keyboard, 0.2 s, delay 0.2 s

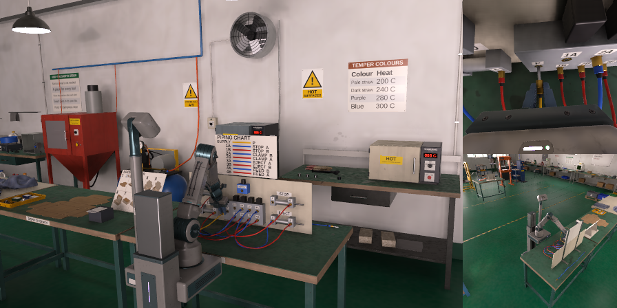R -72 716 2261, 24 87 42, 87 0 -49, 14. Base. Camera 1625, 0 16 99, 100 3 0

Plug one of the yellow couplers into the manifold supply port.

> d2 w3 x13
